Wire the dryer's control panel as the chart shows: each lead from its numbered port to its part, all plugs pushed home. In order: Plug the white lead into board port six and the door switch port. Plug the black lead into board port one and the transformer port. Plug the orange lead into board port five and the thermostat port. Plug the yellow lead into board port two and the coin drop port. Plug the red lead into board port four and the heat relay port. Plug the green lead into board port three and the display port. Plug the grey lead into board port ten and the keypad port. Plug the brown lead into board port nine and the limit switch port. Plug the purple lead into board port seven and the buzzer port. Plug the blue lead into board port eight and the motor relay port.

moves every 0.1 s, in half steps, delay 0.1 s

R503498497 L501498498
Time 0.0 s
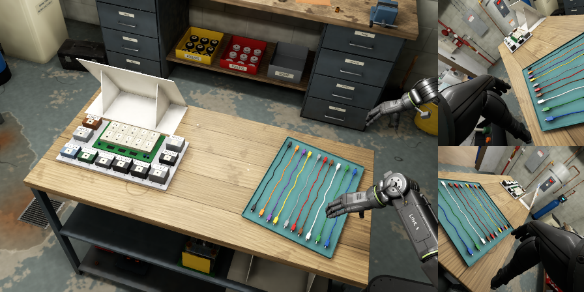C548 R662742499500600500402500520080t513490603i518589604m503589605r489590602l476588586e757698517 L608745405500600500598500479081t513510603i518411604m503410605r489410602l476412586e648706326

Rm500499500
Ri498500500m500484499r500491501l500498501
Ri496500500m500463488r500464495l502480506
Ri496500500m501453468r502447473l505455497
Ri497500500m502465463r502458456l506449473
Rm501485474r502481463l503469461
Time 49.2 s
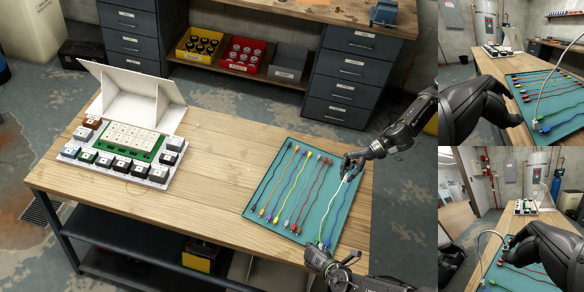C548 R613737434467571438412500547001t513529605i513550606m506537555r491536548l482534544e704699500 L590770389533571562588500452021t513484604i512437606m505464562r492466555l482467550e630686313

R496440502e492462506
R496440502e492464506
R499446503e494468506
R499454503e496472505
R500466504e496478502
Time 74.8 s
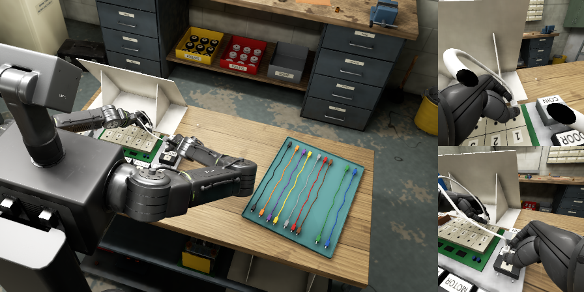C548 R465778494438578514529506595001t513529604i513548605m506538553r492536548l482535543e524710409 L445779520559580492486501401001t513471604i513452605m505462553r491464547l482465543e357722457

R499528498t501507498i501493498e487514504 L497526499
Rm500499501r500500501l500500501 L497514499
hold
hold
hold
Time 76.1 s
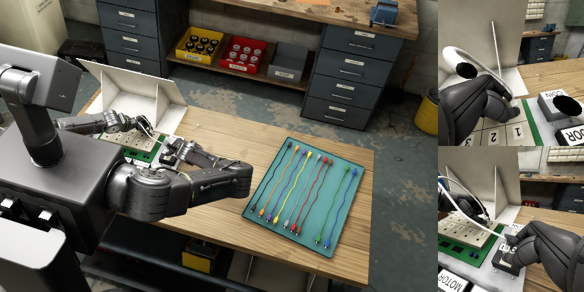C548 R465783494439578514529505595001t513529605i513549605m506537554r492536548l481535544e521713409 L445784521559580493487500401001t513471604i513452605m505462553r491464547l482465543e360724456

L499506496
L499506496
L499506496
L499506498
L499504498
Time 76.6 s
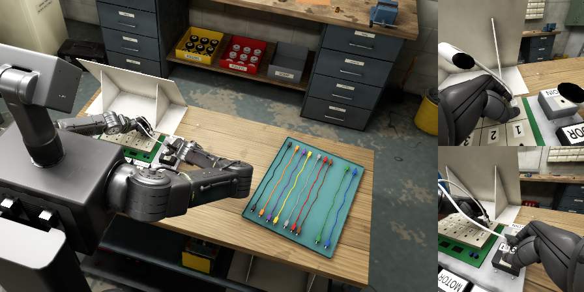C548 R465783494439578514529505595001t513529605i513549605m506537554r492536548l481535544e521713409 L444786520559580493487500401001t513471604i513452605m505462553r491464547l482465543e361725456

L499504498
hold
L499504498
L499504496
L499506496
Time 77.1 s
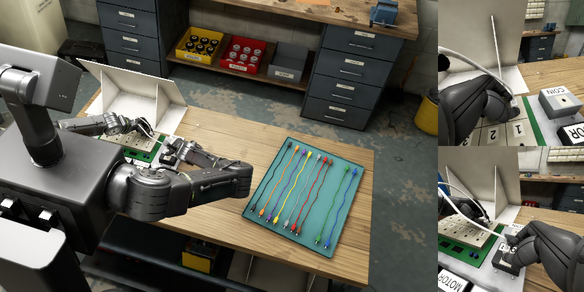C548 R465782494439578514529505595001t513529605i513549605m506537554r492536548l481535544e521713409 L444787521559580493487500401001t513471604i513452605m505462553r491464547l482465543e361725456

L499506496
L499508496
L499498498
hold
hold
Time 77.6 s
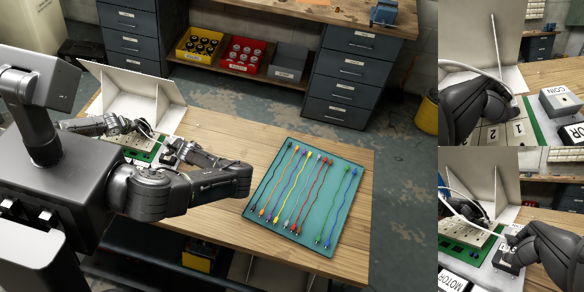C548 R465782494439578514529505595001t513529605i513549605m506537554r492536548l481535544e521713409 L444787521559580493487501401001t513471604i513452605m505462553r491464547l482465543e362725456

hold
hold
hold
L499498496
hold
hold
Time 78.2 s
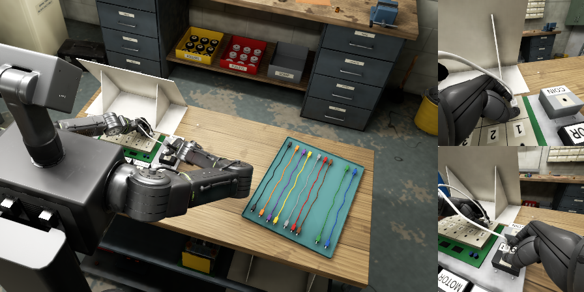C548 R465782494439578514529505595001t513529605i513549605m506537554r492536548l481535544e521713409 L444787521559580493487500401001t513471604i513452605m505462553r491464547l482465543e361725456

L499500496
L499502496
hold
L499504496
hold
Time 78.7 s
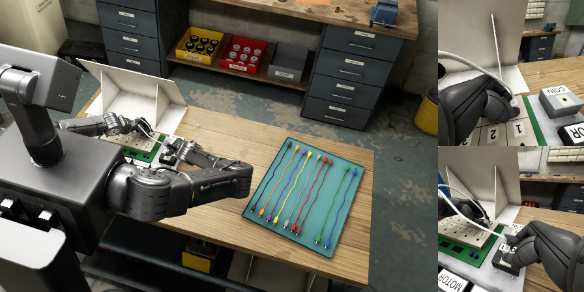C548 R465782494439578514529505595001t513529605i513549605m506537554r492536548l481535544e521713409 L444787521559580493487501401001t513471604i513452605m505462553r491464547l482465543e362725455

L499506496
hold
L499506496
L501508496
hold
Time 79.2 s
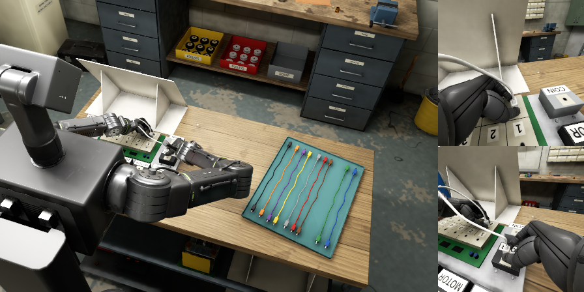C548 R465782494439578514529505595001t513529605i513549606m506537554r492536548l481535544e521713409 L444788521560580493487501401001t513471604i513452605m505462553r491464547l482465543e362725455

L499508496
L499508496
L499510496
hold
L499510496
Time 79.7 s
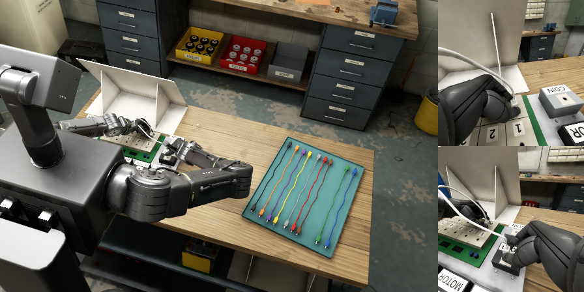C548 R465782494439578514529505595001t513529605i513549606m506537554r492536548l481535544e521713410 L444788521560580493487501401001t514471604i513452605m505462553r491464547l482465543e362725455

hold
hold
hold
hold
hold
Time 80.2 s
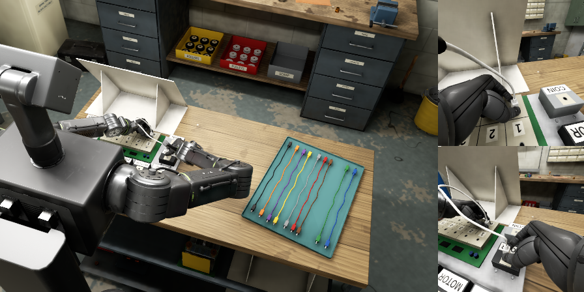C548 R465782494439578514529505595001t513529605i513549606m506537554r492536548l481535544e521713410 L444788521560580493487501401001t514471604i513452605m505462553r491464547l482465543e363725455

Lt500482493i503517493
L499508496i503518492
hold
L499508496
L499508496t500482493i499518492
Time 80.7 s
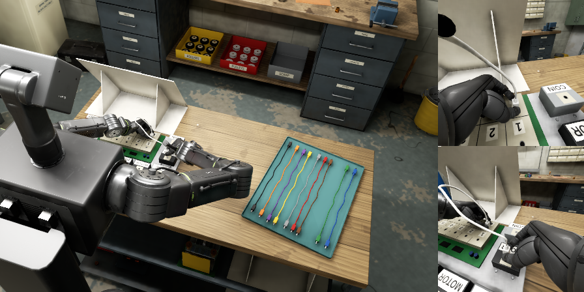C548 R465782494439578514529505595001t513529605i513549606m506537554r492536548l481535544e521713410 L444789521559580493487501401001t514471604i518453606m505462553r491464547l482465543e363725455

hold
L499510498
hold
L499510496
hold
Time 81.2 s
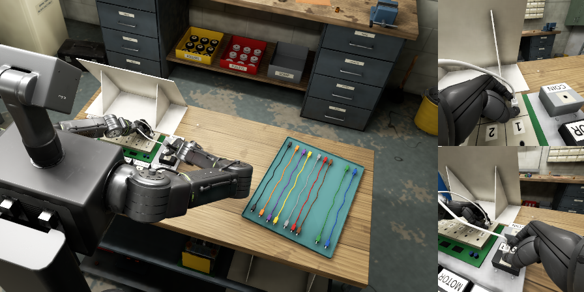C548 R465782494439578514529505595001t513529605i513549606m506537554r492536548l481535544e521713410 L444789521560580493487501401000t513470604i515452606m505462553r491464547l482465543e363725455

L499512498
Lt502483493
hold
hold
hold
hold
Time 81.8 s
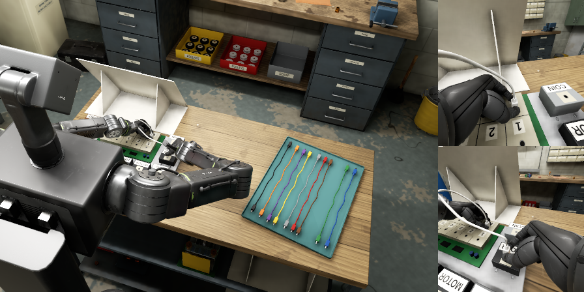C548 R465782494439578514529505595001t513529605i513549606m506537554r492536548l481535544e521713410 L444790521560580493487501401001t514470603i515452606m505462553r491464547l482465543e363725455

L499506496
L499502496
L499500496
L499496496
L499494496
L499492496
hold
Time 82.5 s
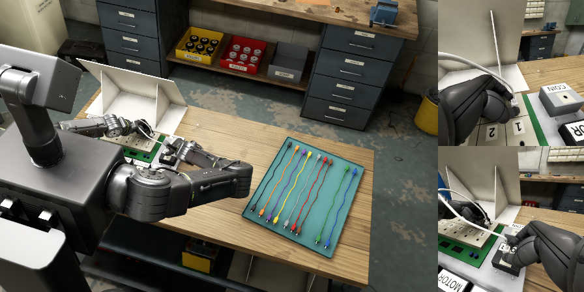C548 R465783494439578514529505595001t513529605i513549606m506537554r492536548l481535544e521713410 L444789521559580493487500401001t513470603i515452606m505462553r491464547l482465543e363726455

hold
Lt504483493i502519491
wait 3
Rt499507498m500500501
hold
hold
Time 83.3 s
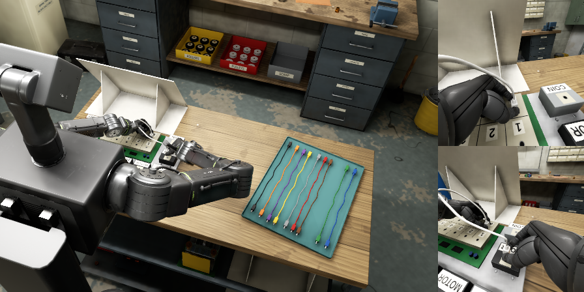C548 R465783494439578514529506595001t512529605i513549606m506537554r492536548l481535544e521713409 L444789521559580493487500401001t513470603i515452606m505462553r491464547l482465543e362726455

Lt505483493
Rt502507498
hold
R499500496t503512496i502488495
R498502494t503518493i504482492
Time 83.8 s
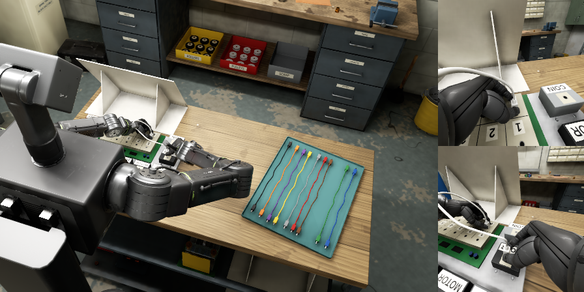C548 R465783494439578514529506595001t512529605i513549606m506537555r492536548l481535544e521713409 L444789521559580493487500401001t513471603i515452606m505462553r491464547l482465543e362726455

R498504494t503519493m500501499r500500499
R499506496l501500499
R499506496m500501498
R499506496l500500499
R499506496
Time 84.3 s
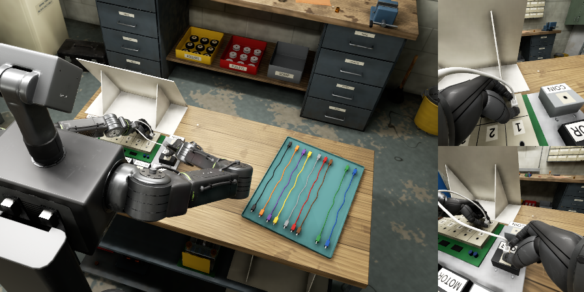C548 R465784494439578514529506595001t512529604i513548605m506538554r492536548l482535543e521714409 L444789521559580493487500401001t513471603i515452606m505462553r491464547l482465543e362726455

hold
R497504499 Lt506483493
R497504499
R499504498
R499506498
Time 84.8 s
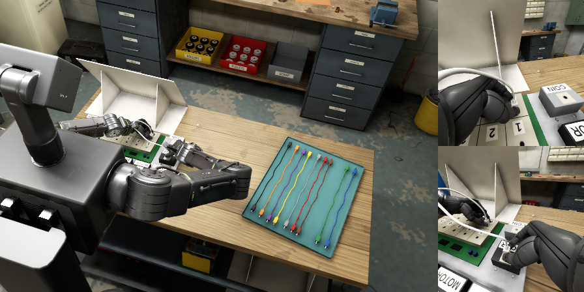C548 R464785494439578514529506595001t512529604i514548605m506538553r492536547l481535543e520715409 L444789521559580493487500401001t513471604i515452606m505462553r491464547l482465543e362726455

R499506498
R499508496t503521492i504480491
R499508496t503525489i504477488
R499498496t504530485i506472484 L499498496
Rt504531484i507471483
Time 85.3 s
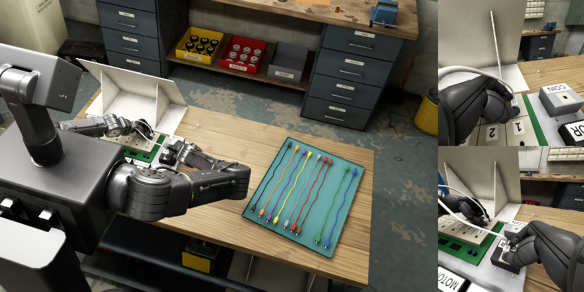C548 R465786494439578514529505595001t513530604i513548605m506538553r492536547l481535543e520715409 L444789521559580493487500401001t513470604i515452606m505462553r491464547l482465543e362726455

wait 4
Rt504527487i506473485m500500499r500501499
Rt502520492i504481491m500500498r500501498l500501499
R499500496t501514495i502486494m500500499
R499502496t501513495i502487495
R499504498m500500501r500500501
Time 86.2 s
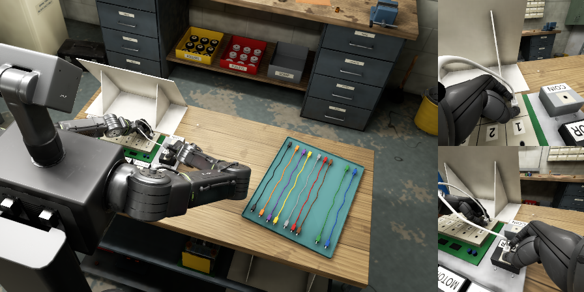C548 R465786494439578514529505595001t513530604i513548605m506538551r492537546l481536542e520715409 L444789521559580493487500401001t514470604i515452606m505462553r491464547l482465543e362726455

R499506498t501512496i502487495l501499501
R499508496t502515495i503485494
R499508496t502517494i503483493
R499510496t501520493i503481492
R499510496t501522491i503479490
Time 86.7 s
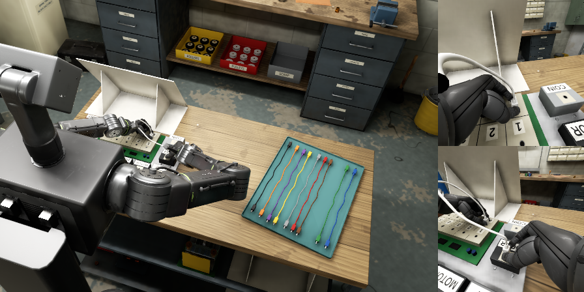C548 R465786494439578515529505595001t514529604i514548605m506538552r492537547l482535543e520715409 L444789521559580493487500401001t514470603i515452606m505462553r491464547l482465543e362726455

R499510496t501524490i504477489
R499512496t501525489i502476488 Lt506483494
R496512495
R496514495i504477488
R497512497
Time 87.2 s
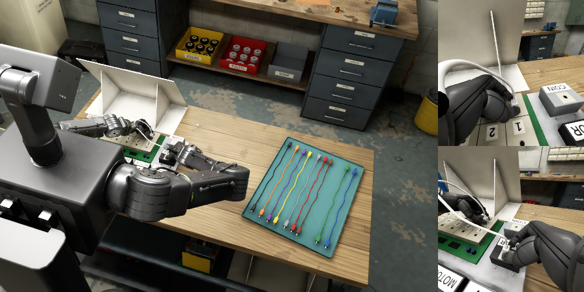C548 R465788494439578515529505595001t514530604i515548605m506538552r492537547l482535543e519716409 L444789521559580493487500401001t514470604i515452606m505462553r491464547l482465543e362726455

hold
hold
hold
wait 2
R498506494
R498504494
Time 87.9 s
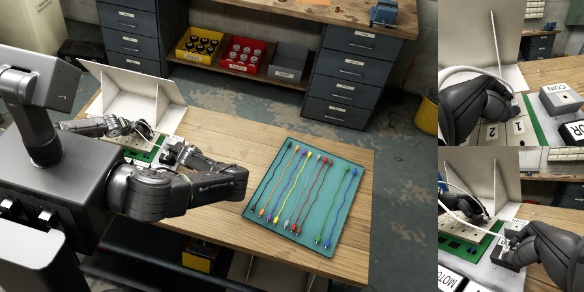C548 R465788494439577515529505595001t514529605i514547605m506538552r492537547l482535543e519716409 L444789520559580493487501401001t514470604i515452606m505462553r491464547l482465543e362726455

R499502496
R499498496
R499496496
R499494496
R501494496
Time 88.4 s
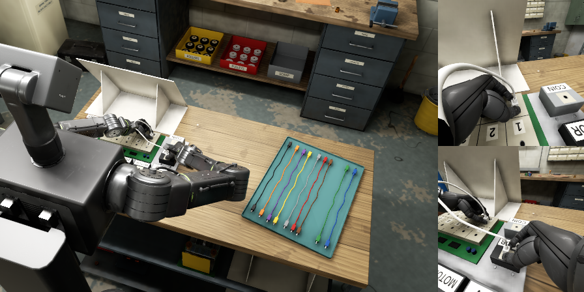C548 R465787494439578514529505595001t513529604i514547605m506538552r492537547l482535543e519716409 L444789521559580493487500401001t515470604i515452606m505462553r491464547l482465543e362726455

Rt503522491i504481491
Rt502515495i502487495
Rt503517494i503485494
Rt503519492i503482492
Rt503522491i503480491
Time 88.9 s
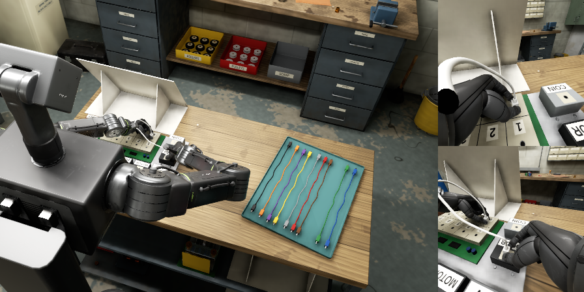C548 R465787493439578514529506595001t513529605i515548605m506538552r492537547l482535543e520716409 L444789521559580493487500401001t515470604i515452606m505462553r491464547l482465543e362726455

Rt503524489i502477488
Rt504524489i501476487
Rt505524489
Rt506524489
hold
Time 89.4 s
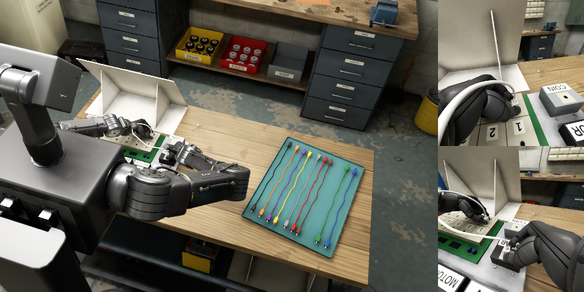C548 R465787493439578514529506595000t511530604i514548605m506538552r492537547l482535543e520716409 L444789521559580493487500401001t515470604i515452606m505462553r491464547l482465543e362726455

hold
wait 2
Rt503513496i501488495 Lt502491497i501510496
Rt499500500i500499500 Lt499500500i500501500
Rt500499500i500501500 Lt500501500i500499500
Rt501499500i501501500 Lt501502500i500499500
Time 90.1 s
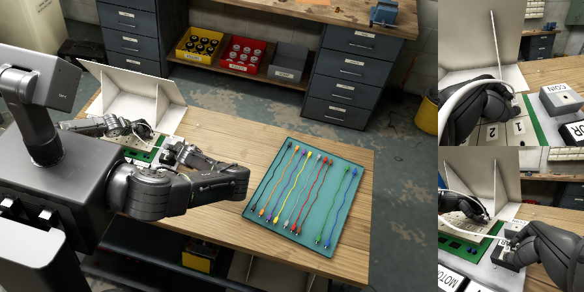C548 R465787494439578514529505595002t511529605i513549605m506538552r492537547l482535543e520716409 L444789521559580493487500401002t515471604i515451606m505462553r491464547l482465543e362726455

Rt500498499i500501499 Lt501502500i500499500
Rt500498500i500502500 Lt501503500i500498500
Rt501492500i499508500m500499504r500498502l500500502 Lt499508500i499491499m500501503r500500501l500500502
Rt501491500i499511500m500499505r500499503l500499503 Lt498508500i498490499m500501506r500502505l500501503
Ri499507500m500500505r500498505l500498505 Li498493499m500501506r500501504l501502505
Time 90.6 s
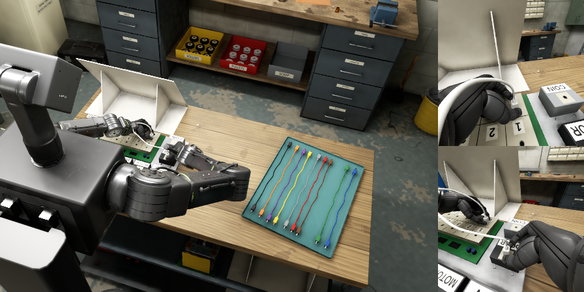C548 R465787493439578514529505595008t511525604i514553606m506538553r492536547l482535543e520716409 L444789520559580493487500401009t515476604i515446606m505463554r491464547l482465543e362726455

Rt501496500m499500505r500500504 Li499497500m500500505l500501503
Rm499500504r500500502l500500503 Lm500500504r500500502l500500503
Rm500499504r500500502l500500501 Lt499501500l500500502
Rl500500501 Lr500500502
Rr500500502 Lr500500502l500500501
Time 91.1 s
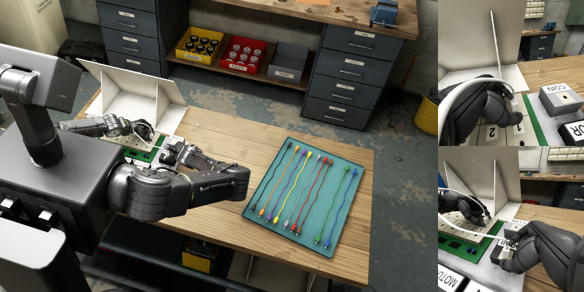C548 R465787493439578514529505595018t512518604i513561606m505537562r492535553l482533549e520716409 L444789521559580493487500401018t513482604i513439605m505464562r491466553l482467549e362726455

Rr500499502l501500502 Ll500500501
Rl501500501
R499496498 L499496498r500501501
R503494497 L497492499
R507486496 L497484499
R512476492 L497474499
R522462489 L497462497
R531452486 L498450494
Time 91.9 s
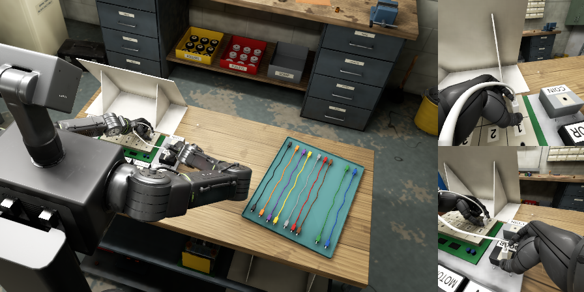C548 R466785493439578514529505595018t512517604i513561606m506536562r492534555l482533550e521715408 L444787521559580493487500401018t513482604i513439605m505464562r492467555l482467550e361725455

R537444484 L500442494
R541440483 L506438494
R544438480 L511436495
R547438481 L515436493
R545442482 L515442493
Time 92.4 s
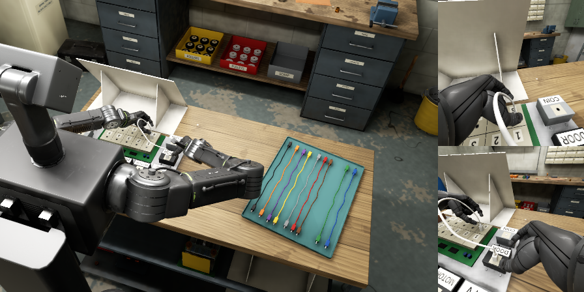C548 R473775491439578515530505595018t512518604i513561606m506536562r492534555l482533550e529706405 L445777520559580493487500401018t513482604i513439605m505464562r492467555l482467550e357723456

R538450486e529442491 L513450494
R528460489 L511460495
R519472492 L509472495
R511482495 L505482496
hold
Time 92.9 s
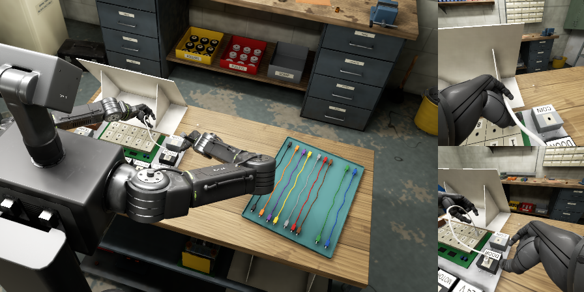C548 R481766488439578515530505595018t512518604i513561606m506536562r492534555l482533550e535697402 L447767520559580493487500401018t513482604i513439605m505464562r492467555l482467550e356721458

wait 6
L497498497
hold
hold
hold
hold
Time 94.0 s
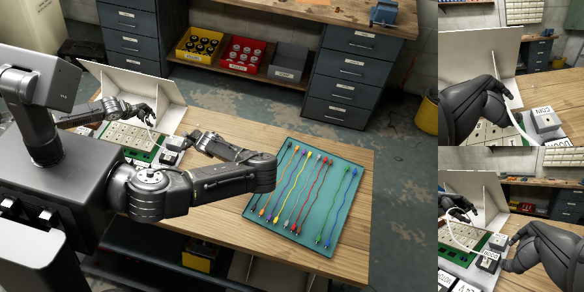C548 R482764488439578514529505595018t512518604i513561606m506536562r492534555l482533550e535695402 L448766519559580493487500401018t513482604i513439605m505464562r492467555l482467550e356721458

L503500497
L507500496
L511500495
L513500496
L513502496
L513502496
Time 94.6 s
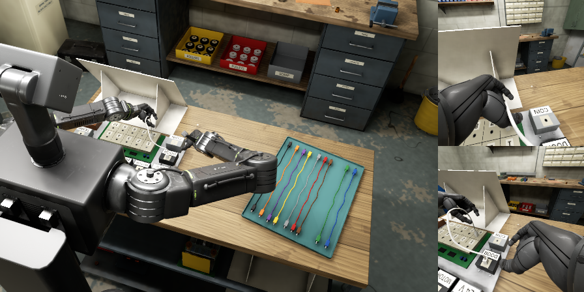C548 R482765488439578514529505595018t512518604i513561606m506536562r492534555l482533550e535695402 L449767519559580493487500401018t513482604i513439605m505464562r492467555l482467550e357721458

L515502495
L513500496
L513500496e516496505
L513500496e514496506
L515502495
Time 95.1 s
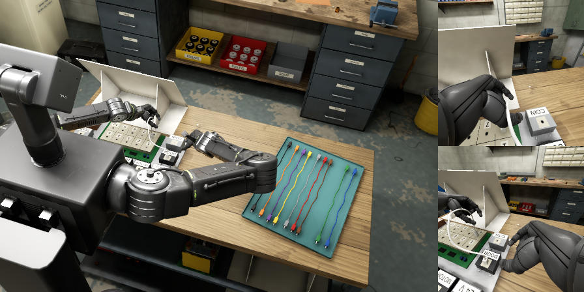C548 R482764488439578514529505595018t512518604i513561606m506536562r492534555l482533550e535695402 L452767519559580493487500401018t513482604i513439605m505464562r492467555l482467550e360721458

L513502496
L513500496
L513500496
L513500496
L513502496
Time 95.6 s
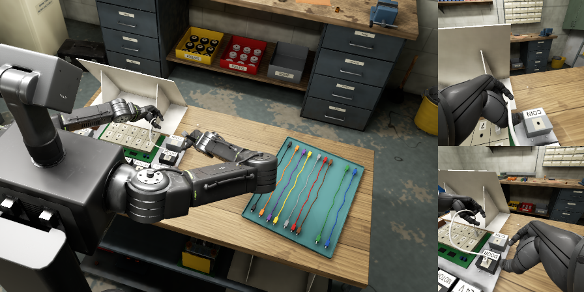C548 R482765488439578514529505595018t512518604i513561606m506536562r492534555l482533550e535695402 L456768518559580493487500401018t513482604i513439605m505464562r492467555l482467550e362721458

L513502496
L513500494
L513500494
L513500494
L513500496
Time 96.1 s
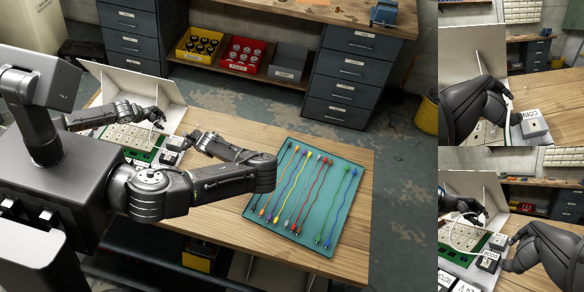C548 R482765488439578514529505595018t512518604i513561606m506536562r492534555l482533550e535695402 L459768518559580493487500401018t513482604i513439605m505464562r492467555l482467550e365722458

L513500496
L513500496
L513500494
L513500494
L513500496
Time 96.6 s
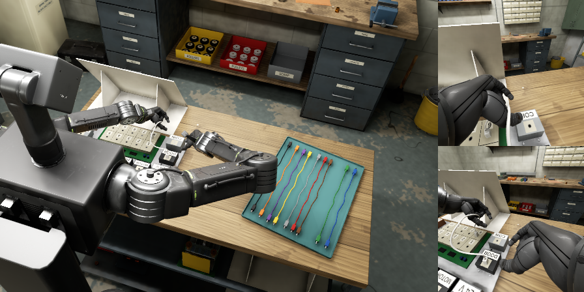C548 R482765488439578514529505595018t512518604i513561606m506536562r492534555l482533550e535695402 L462769517559580492487500401018t513482604i513439605m505464562r492467555l482467550e368722458

L513500496
L513500496
L513500496
L511500496
L511500496
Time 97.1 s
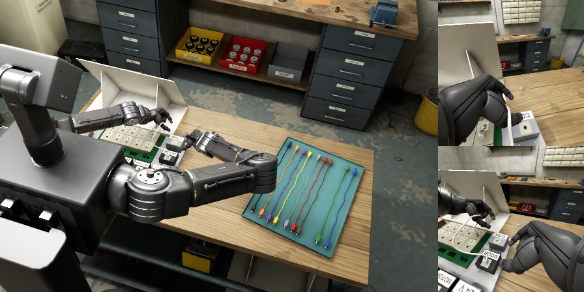C548 R482765488439578514529505595018t512518604i513561606m506536562r492534555l482533550e535695402 L465769517559580493487500401018t513482604i513439605m505464562r492467555l482467550e371723458

L510500497
hold
hold
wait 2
L493498498
L489496499
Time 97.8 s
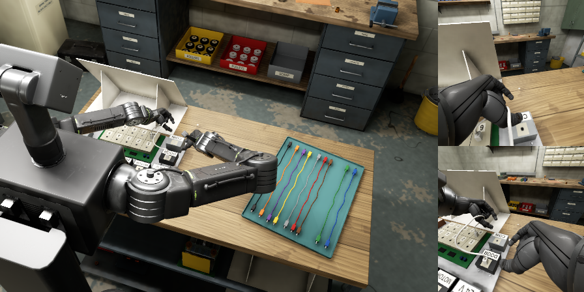C548 R482765488439578514529505595018t512518604i513561606m506536562r492534555l482533550e535695402 L466769517559580493487500401018t513482604i513439605m505464562r492467555l482467550e373723458

L479492500
L470490503
L456486505
L445482506
L439476504e444484509
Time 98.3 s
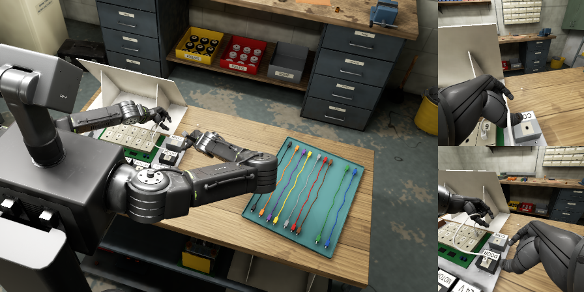C548 R482765488439578514529505595018t512518604i513561606m506536562r492534555l482533550e535695402 L462768517559580493487500401018t513482604i513439605m505464562r492467555l482467550e369723458

L438472502
L440466502
L444462503
L448456501
L450456501
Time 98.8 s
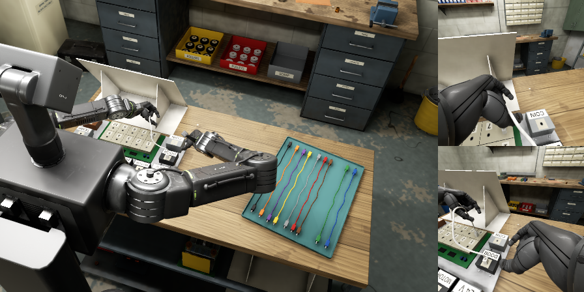C548 R482765488439578514529505595018t512518604i513561606m506536562r492534555l482533550e535695402 L451763519559580493487501401018t513482604i513439605m505464562r492467555l482467550e357720459

L454460502
L460466500
L468474499
L479482498
hold
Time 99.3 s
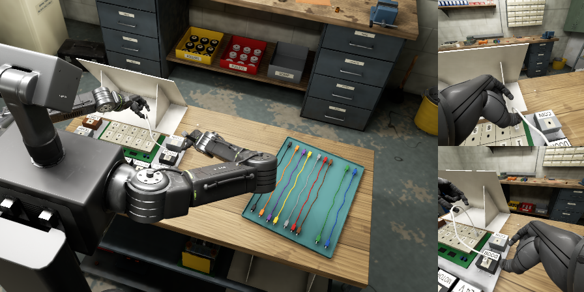C548 R482764488439578514529505595018t512518604i513561606m506536562r492534555l482533550e535695402 L442755519559580493487501401018t513482604i513439605m505464562r492467555l482467550e348716459

hold
L497496499
hold
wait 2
R501496497499500498500t500505500i500495500 L496494499t500495500i500505500
R504492501498500494500t501507499i501493499 L490486501
